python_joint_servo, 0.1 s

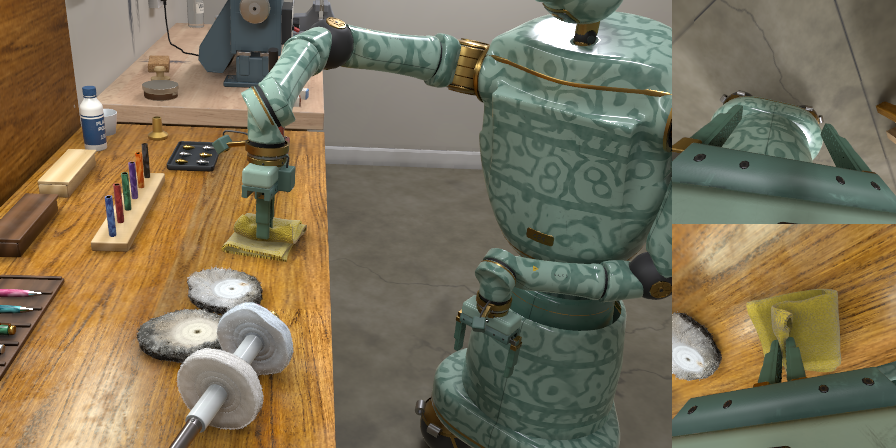R joints 121 32 -115 66 134 -89 115, 676 -256 834, 6 3 -100, -85 -53 -7, 8. L joints 10 -1 -51 96 30 -112 87, 285 -14 496, 0 0 -100, 0 -100 0, 110. Torso joints 160. Camera 1324 487 1343, -66 -60 -45, -69 73 5
right.servo_j([2.114, 0.553, -2.000, 1.158, 2.335, -1.558, 2.006])
right.gripper.move(0.008)
left.servo_j([0.175, -0.025, -0.893, 1.668, 0.519, -1.958, 1.524])
left.gripper.move(0.110)
torso.move(0.160)

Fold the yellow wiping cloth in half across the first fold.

right.servo_j([2.106, 0.527, -1.994, 1.116, 2.345, -1.569, 1.998])
right.gripper.move(0.007)
left.servo_j([0.175, -0.025, -0.893, 1.668, 0.520, -1.957, 1.523])
